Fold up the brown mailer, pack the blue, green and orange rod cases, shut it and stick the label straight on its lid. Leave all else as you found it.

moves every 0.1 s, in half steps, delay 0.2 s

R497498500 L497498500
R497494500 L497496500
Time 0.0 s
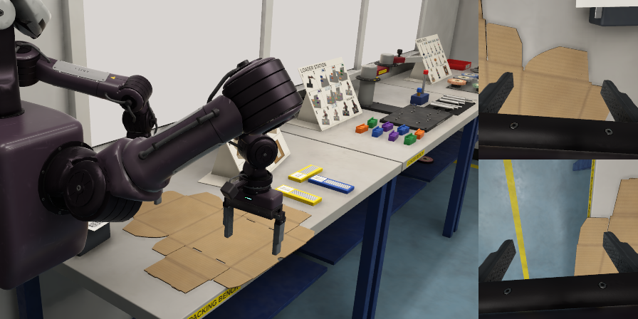C522 R514650507500600500416500555110e510551438 L441661583500600500416500555110e369573580

R497486500e500486507 L497486500e503490500
R496474498e500474507 L497474500e503476500
R496464498e500464507 L496464498e503466500
R498454497e499460506 L496454498e504460499
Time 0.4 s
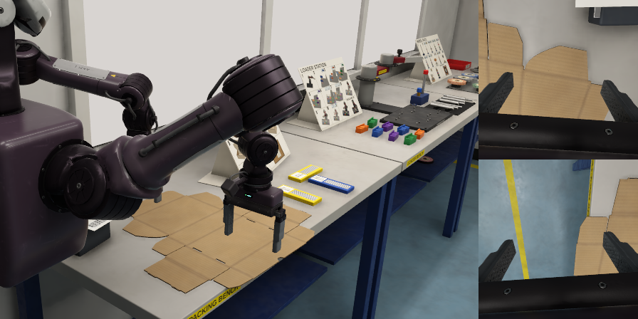C522 R514646508500600500416500555110e510548438 L441657583500600500416500555110e369570580

R499446498e498456504 L497448500e503458498
R497452500e499458506 L497454500e504460499
R497460500e501460509 L497460500e504462499
R497460500e501460509 L497462500e504462499
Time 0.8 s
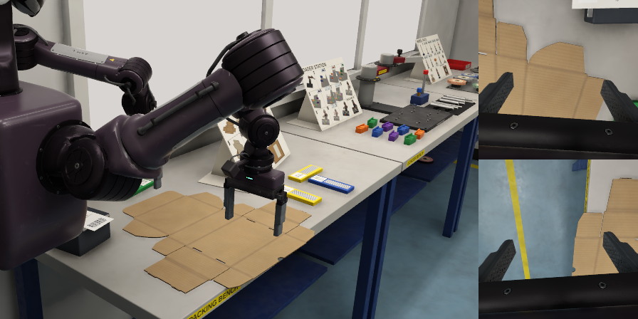C522 R514636507500600500416500555110e509539437 L441646583500600500416500555110e369560580

R497458500e500460507 L499460498e504462499
R497460500e500460507 L498460497e504464499
R496462498e500460507 L496460498e503464500
R498462497e501460509 L496464498e503464500
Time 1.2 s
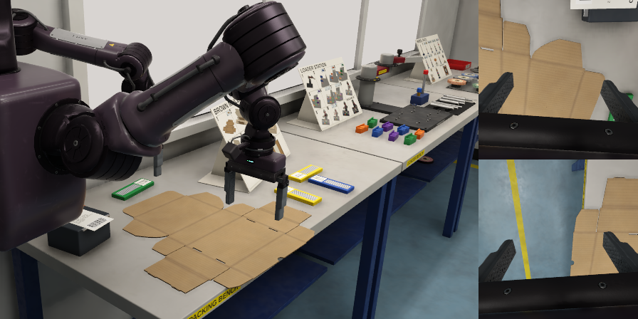C522 R514628508500600500416500555110e509530437 L441639583500600500416500555110e369552580

R497458500e500460507 L497460500e504462499
R497462500e501462509 L497462500e504466499
R497462500e501462509 L497462500e503466500
R496462498e500462507 L497462500e503464500
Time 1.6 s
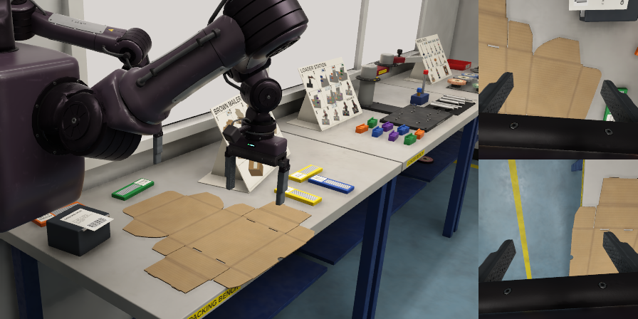C522 R514619508500600500416500555110e509521437 L441630583500600500416500555110e369543580

R496460498e500462507 L496462498e504464499
R496462498e500462507 L496462498e504464499
R497466500e503464510 L497468500e506466501
R497476500e505468511 L497478500e506472501
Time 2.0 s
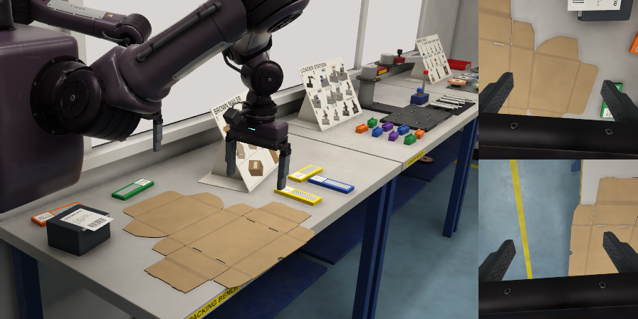C522 R514611507500600500416500555110e509513437 L441622583500600500416500555110e369535580

hold
hold
hold
hold
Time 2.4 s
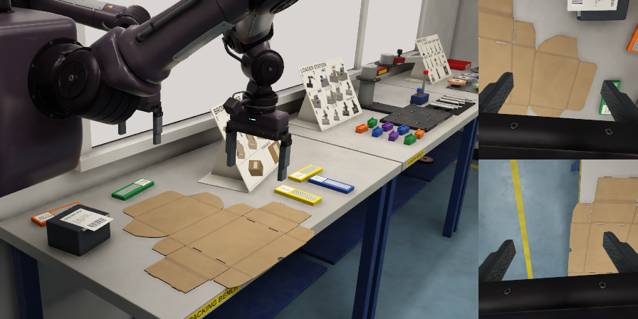C522 R514609508500600500416500555110e510509438 L441619583500600500416500555110e370531580

L496496498
hold
B498496505
B494489514
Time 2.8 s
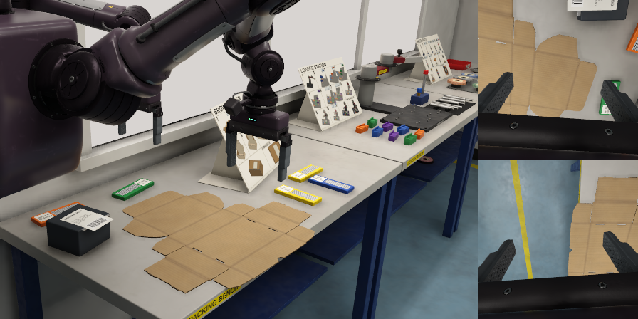C522 R514608508500600500416500555110e510509438 L441619583500600500416500555110e369531580

R499498496 B489480526
B484471536
B481463544
B478457552
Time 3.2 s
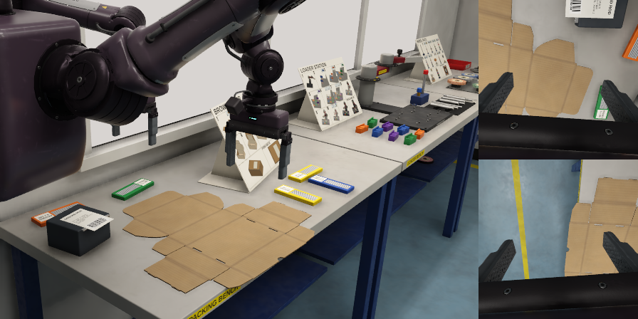C522 R514608509500600500412500548110e516509438 L436619579500600499412500548110e365531570

B475452560
B474447565
B473444569
B472443571
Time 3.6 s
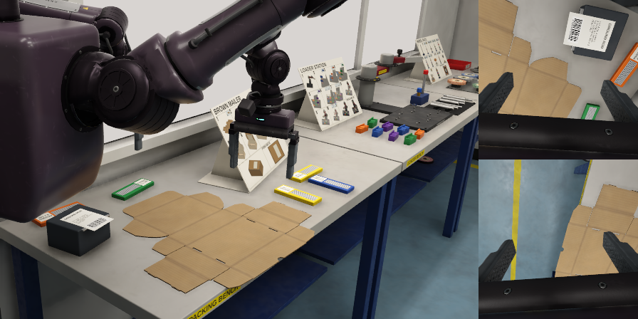C522 R518608509500600500404500529110e532509440 L427619562500600500404500529110e360531543

B472442571
B473443569
B474447565
B475451560
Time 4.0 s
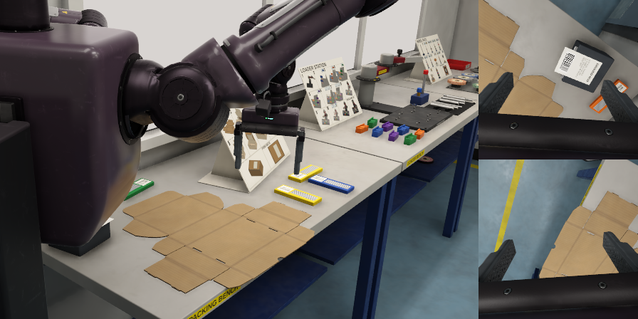C522 R520608511500600500401500510110e549509448 L421619545500600500401500510110e359531510

B478456554
B481463547
B484470538
B488478528
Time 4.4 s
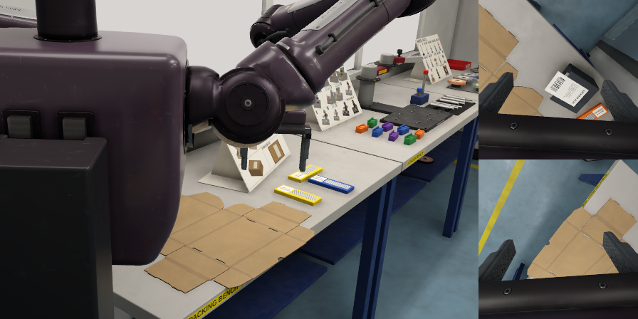C522 R523608514500600500400500493110e561509456 L420619530500600500400500493110e364531485

B492486518
hold
B500497502
B502494504
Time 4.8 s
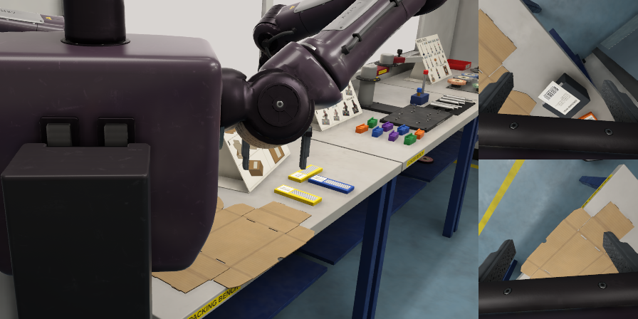C522 R523608514500600500401500487110e565509459 L419619525500600500401500487110e366531476

B502489508
B502484511
B503479514
B504475518
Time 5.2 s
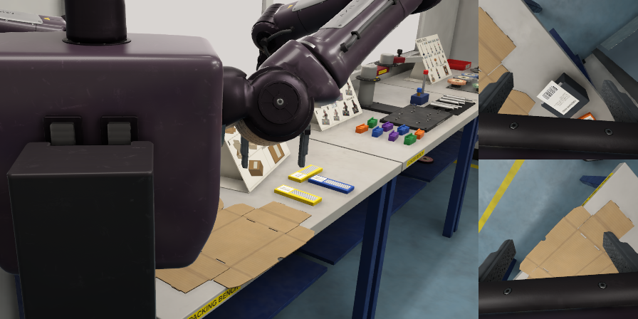C522 R525608518500600500401500484110e569509463 L420619525500600500401500485110e369531476

B505471521
B506467523
B506463526
B507460529
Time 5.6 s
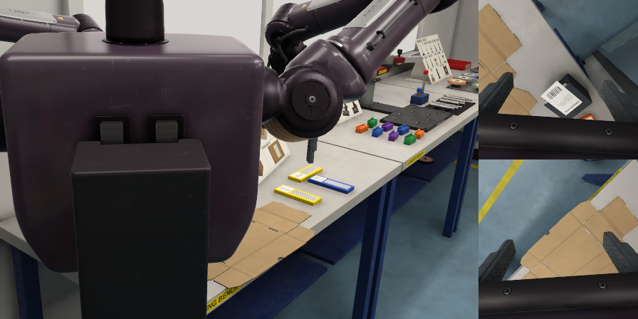C522 R530608525500600500402500479110e577509473 L425619526500600500402500479110e377531474

B508456531
B508453533
B509450535
B510448537
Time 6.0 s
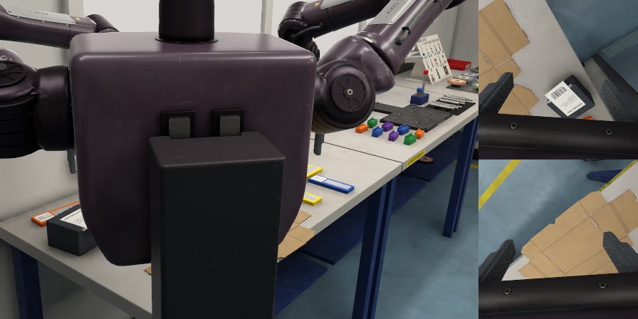C522 R536608537500600500405500470110e589509490 L432619529500600500405500470110e389531472

B510446538
B510444540
B511442541
B511441542
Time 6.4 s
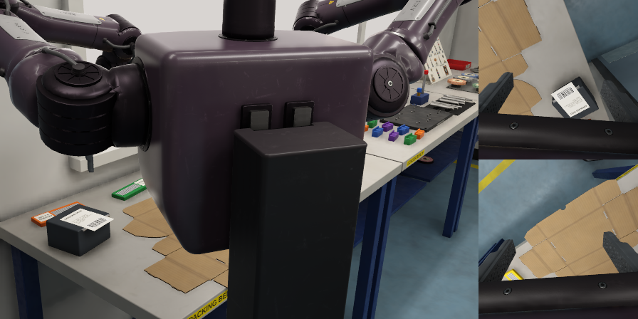C522 R543608554500600500409500458110e600509514 L441619533500600500409500458110e405531471

B511441542
B511440542
B511440543
B511440543
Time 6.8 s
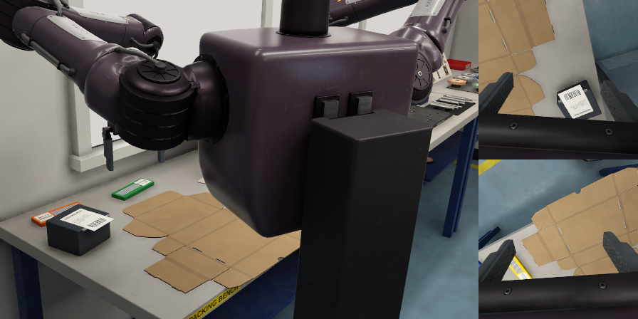C522 R549608575500600500416500445110e610509540 L451619539500600500416500445110e422531472

B511440542
B511441542
B511442541
B511444539
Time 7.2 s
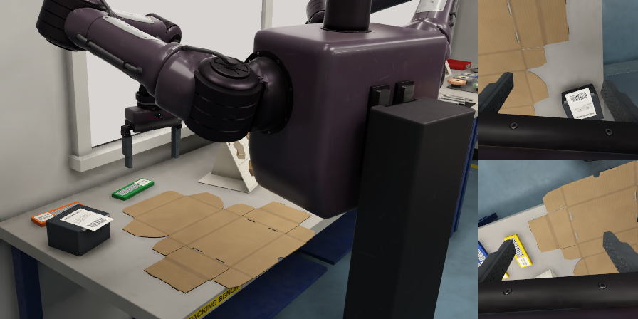C522 R551608595500600500424500435110e617509568 L459619546500600500424500435110e439531476

B510446538
B509449537
B509451535
B508454532
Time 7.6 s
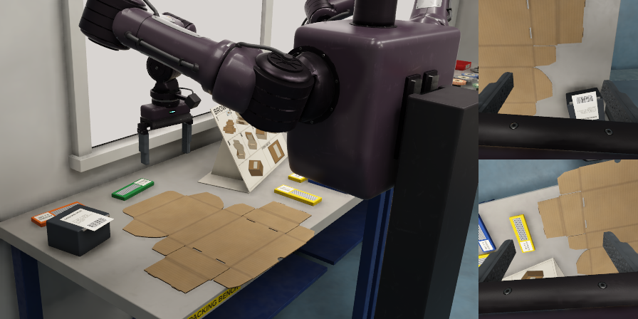C522 R551609612500600499432500426110e619509594 L465619553500600500432500426110e454531481

B507457530
B507461528
B507464526
B506468523
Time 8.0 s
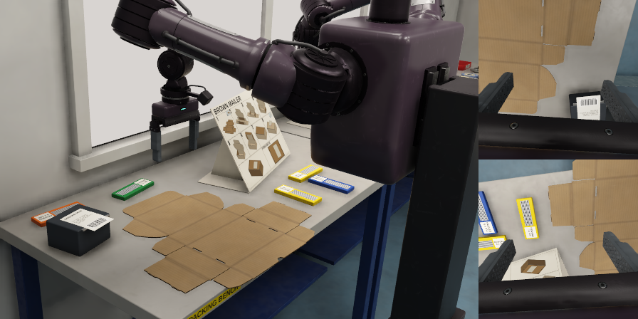C522 R549608626500600500440500420110e619509615 L469619559500600500439500420110e465531486

B504472520
B503476517
B503480514
B503485511
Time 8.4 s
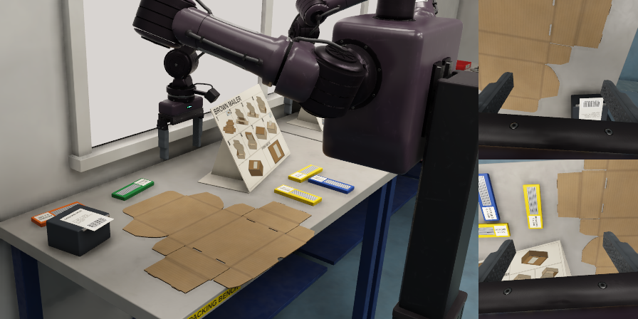C522 R548608634500600499444500417110e618509628 L471619562500600500444500417110e472531490

B502490507
B501494504
hold
hold
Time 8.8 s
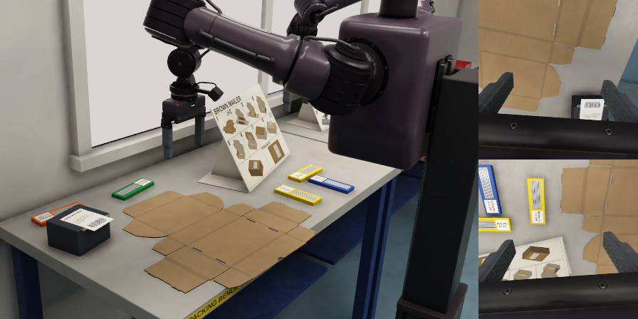C522 R547608637500600500446500416110e617509634 L472619564500600500446500416110e475531492

hold
hold
hold
hold
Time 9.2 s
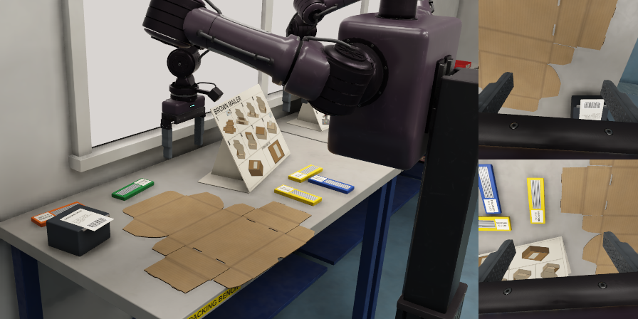C522 R547608637500600500446500416110e617509634 L472619564500600500446500416110e475531492

hold
hold
hold
L490542493502502499460e496514505
L479586491503506498460e491536504
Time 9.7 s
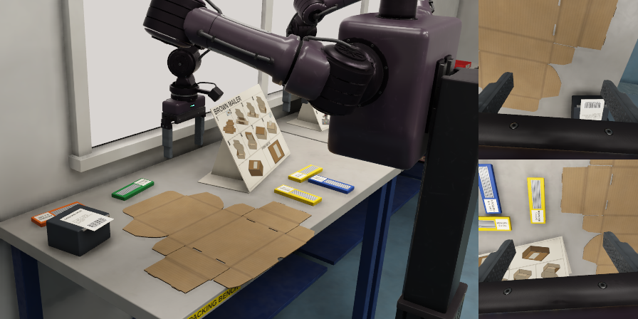C522 R547608637500600500446500416110e617509634 L472619564500600500446500416110e475531492

L476600490505506496460e489550505
L474600492505506496500e490554507
L476598490506506498460e492552506
L479598491506506498460
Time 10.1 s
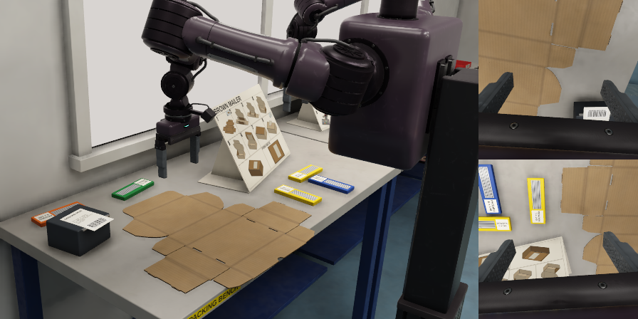C522 R547608637500600500446500416110e617509634 L467637563503600502443503418099e473540493

L477598489506506498460
L476598490506506498466
L477598492506506498500e505558521
L480590493506504498500
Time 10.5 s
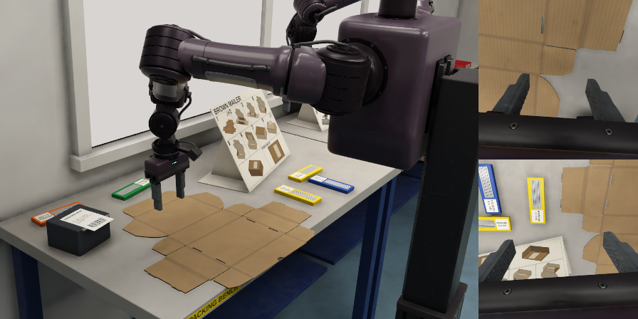C522 R547608637500600500446500416110e617509634 L461662561505600506439508421066e472553495

L488554494504502499500
hold
hold
hold
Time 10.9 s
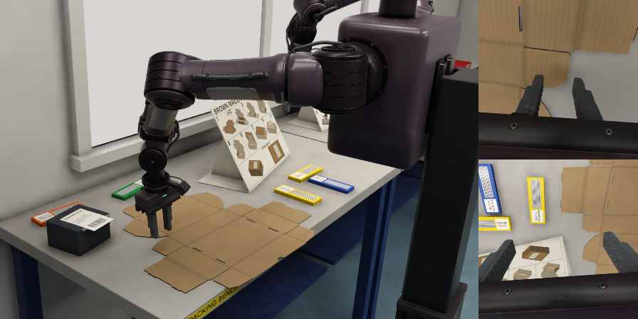C522 R547608637500600500446500416110e617509634 L458675560507599508437510423036e473561497

hold
hold
hold
hold
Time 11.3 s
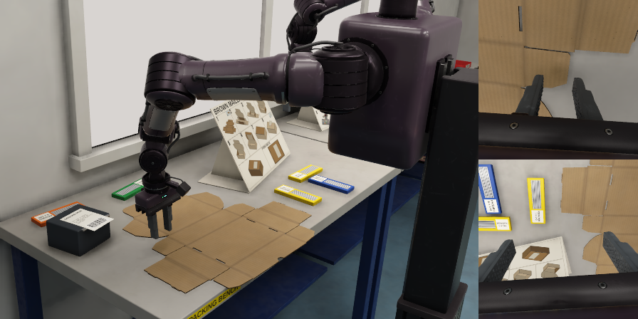C522 R547608637500600500446500416110e617509634 L458675560506599508437510423036e473561497

hold
L502498496
hold
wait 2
R502498499
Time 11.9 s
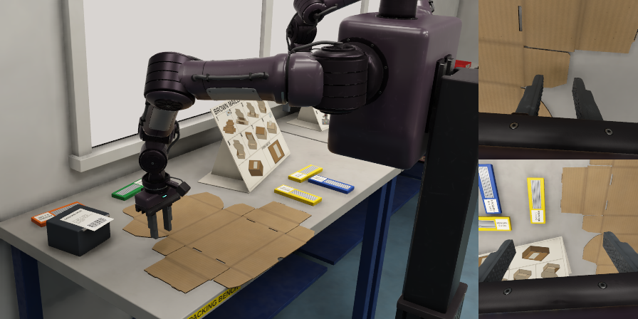C522 R547608637500600500446500416110e617509634 L458675560506599508437510423036e473561497

R502498503501502502500
R507496512500506503500
R510496525499512506500
R515496534500516507500
R519498540501518509500e528514502
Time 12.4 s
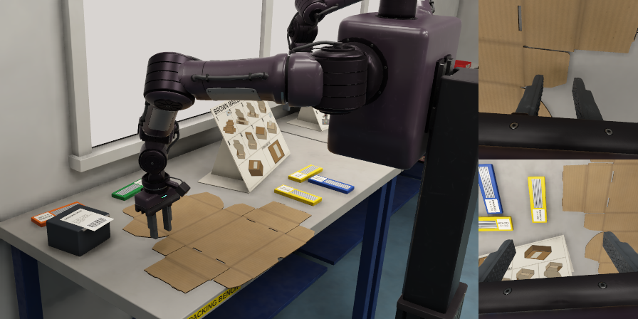C522 R548608641498600499442498419110e620511634 L458675560506599508437510423036e473561497

R523500548500522510500e536518501
R528504552498526511500e540528503
R532512551497526512500e545536504
R533522548495528514500e546544506
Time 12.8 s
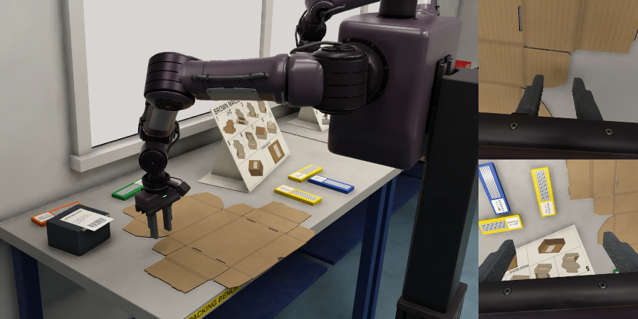C522 R552609651490599500429492430110e630516635 L458675560506599508437510423036e473561497

R533532542492528513500e542552507
R530542535489528513500e539564509
R523554525488526511500e533574511
R515566511487522509500e521578512
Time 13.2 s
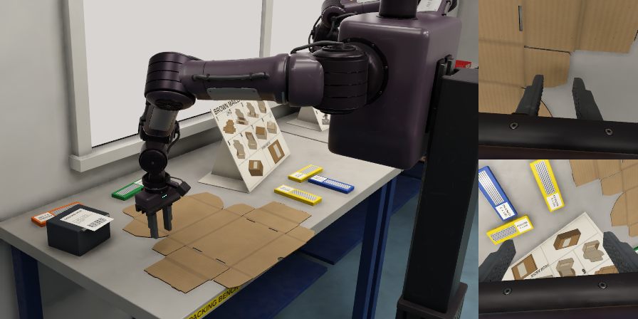C522 R559616662479598496417480447110e641529636 L458675560506599508437510423036e473561497

R504576495484518509500e514586512
R490582480483514507500e503594515
R475586466485508506500
R460584452485502503500e470600520
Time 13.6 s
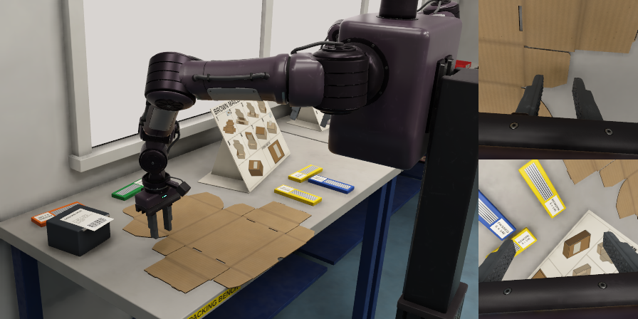C522 R559633662471595488413469463110e644546638 L458675560506599508437510423036e473561497

R448580442486498501500e456594517
R430578432488492501500e437590519
R429570430492486499500e426574517
R432558431495482496500e419556515
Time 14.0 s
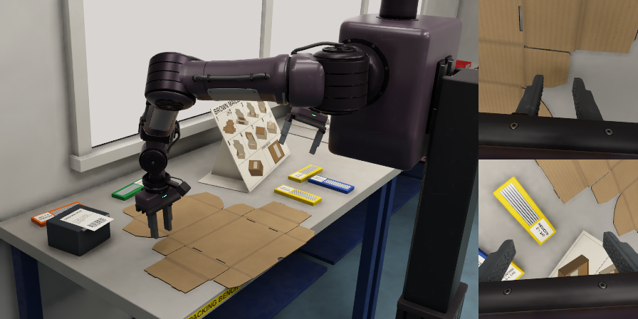C522 R548652651470592477414463465110e636566642 L458675560506599508437510423036e473561497

R432546434501480494500e415542513
R436538440505478494500e411530510 L502498496
R441530446508476494500e409518507
R448522456511476495500e412508505
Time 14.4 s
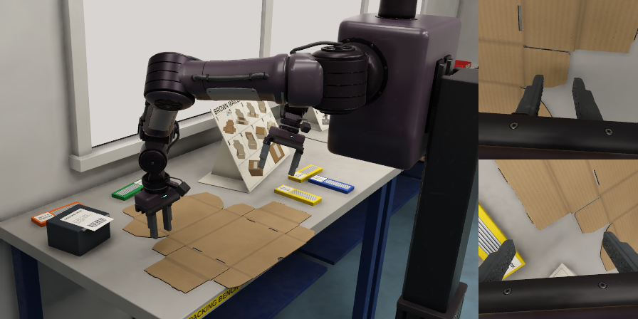C522 R532663637478593472419466453110e618575645 L458675560506599508437510423036e473561497

R454516467515478494500e417500501
R458510476515478494500e422494498
R465504486516480495500e426488497
R470502492516484495500e439488495
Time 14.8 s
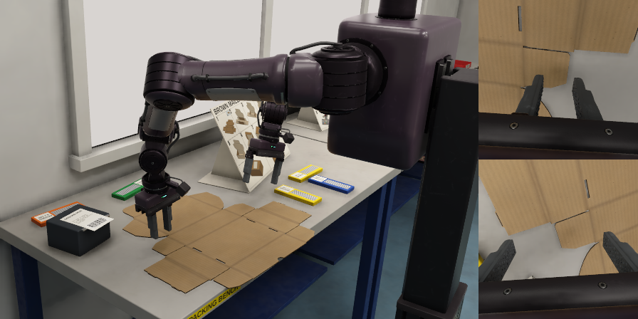C522 R520668629488597479429477434110e600575645 L458675560506599508437510423036e473560497

R476498498515486497500e444486494
R481496501515488497500e454484494
R485496503512490499500e464490494
R490496500507494500500e474494494
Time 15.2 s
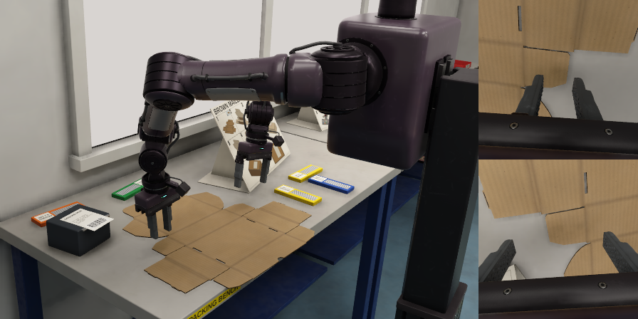C522 R515668629492599489435486425110e589572644 L458675560506599508437510423036e473560497

R497496500504498499500
hold
R502500499
hold
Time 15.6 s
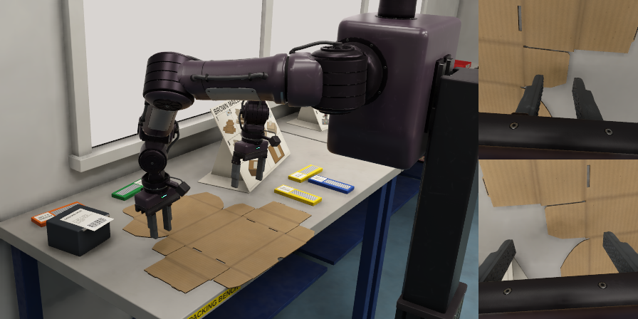C522 R514668630493599492437490423110e587571644 L458675560506599508437510423036e473560497

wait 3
R502496496
R504496495
hold
hold
R502504499500500500460
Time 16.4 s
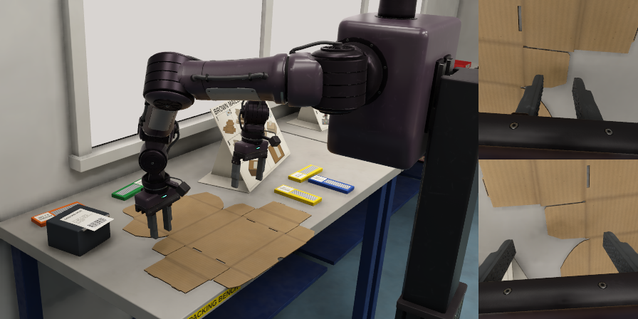C522 R514668629493599492437489423110e587571644 L458675560506599508437510423036e473560497

R502530499500500500460
R502560499500498500460 L502504499
R503574500 L500536497e508538514
R503570498 L500564497e514560522
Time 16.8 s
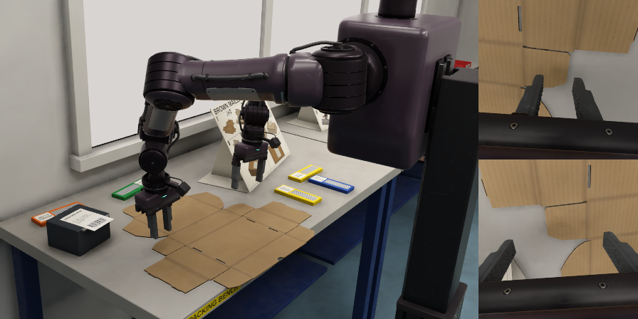C522 R514673630494599492437489423110e585574643 L458675560506599508437510423036e473561497

R502548499500500500460 L502554496
R502524499501500502460 L502526496
R503514498501502502463 L502516496
R505514496 L503514498
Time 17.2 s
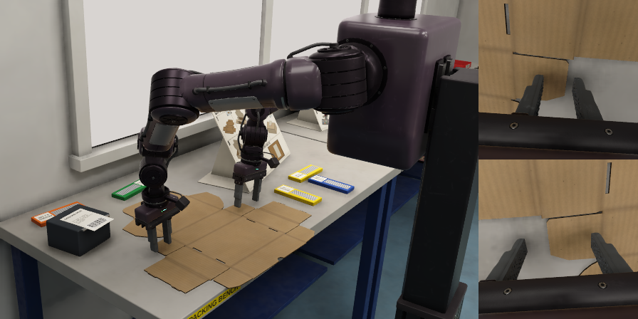C522 R514686630493599492438489423070e583579640 L458686560507599508437510423036e475569499

R503512498500500500500 L502508499
hold
hold
hold
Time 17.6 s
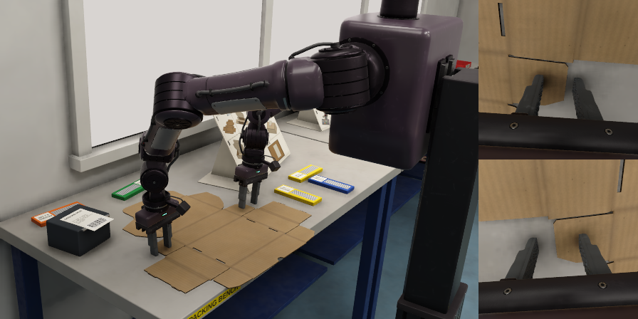C522 R516687632494600494437491423037e583580640 L458687560505600508437509423036e476571500

hold
hold
R487504479 L504504502
R485502476 L508502507
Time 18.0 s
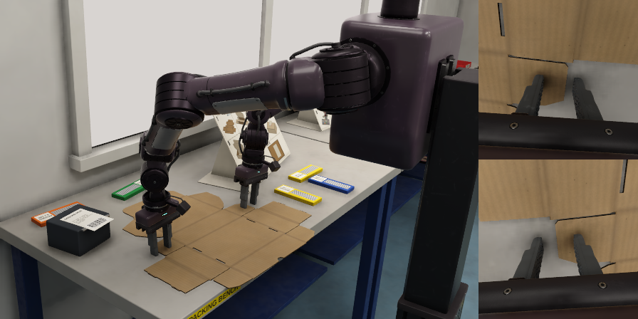C522 R516687632495600494437492423037e582580640 L458687560506600507437509423036e476571501

R485502476 L511502509
R486500481 L511500512
R480500493 L501500519
R477500512 L486500525
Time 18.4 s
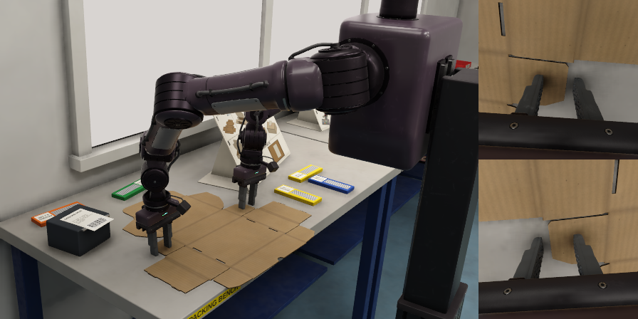C522 R513687629495600493437491423036e581580639 L458687560505600507437509423037e476571501

R471500521 L476500525
R469500522 L474500526
R479500508 L488500514
L498500507
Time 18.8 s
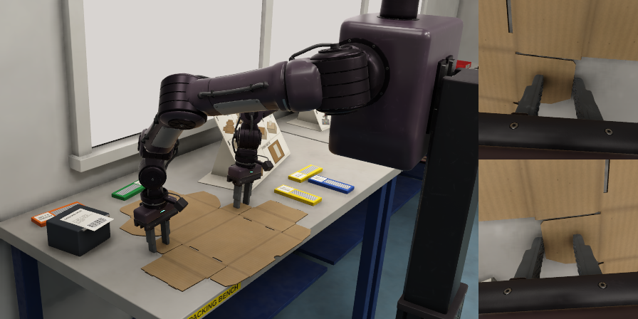C522 R509687631495600492437490423036e576580637 L455687565507600507438510423036e479573507

R490498497 L504498505
R494494495501498502500 L504492505500502500500
R492480493506498498500e483484497 L506478505495502504500
R493464488510500493500 L510466507491500509500
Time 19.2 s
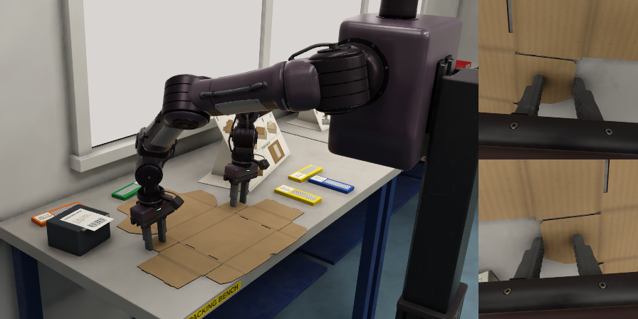C522 R507687633495600493437491423037e575580636 L453687566506600507437509423037e479573508

R491456481511500492500 L517458510488500511500
R490460480510498493500 L518458511491502509500
R499478491494498505500 L508478501506500495500
R510502507477500517500 L494504485521500482500e482504459
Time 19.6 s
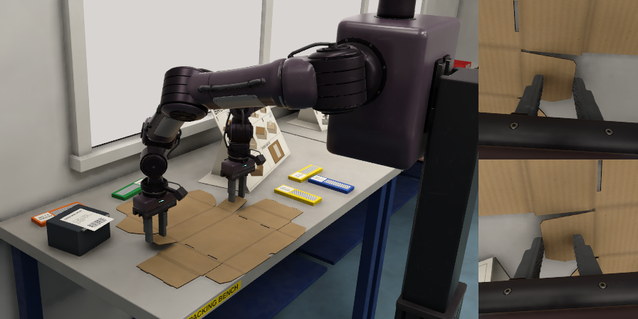C522 R506680632501600501437501423037e571576636 L454680568499600499437498422037e479567511

R515530514472500523500 L489530478528500477500
R513544511474500522500 L491544484528500477500
R503528498485500513500 L502530496517500485500
R491502487495500506500 L510504510
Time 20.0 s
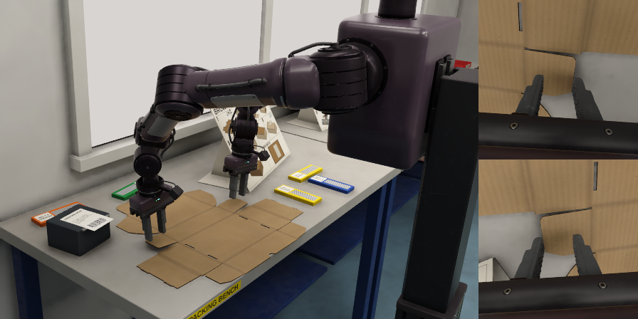C522 R507683633489598486438482424036e581579640 L453683566511598514438518424036e476571502

R491482484 L512480513
R493466483 L514464509
R485454476 L520454517
R479450468 L525452524
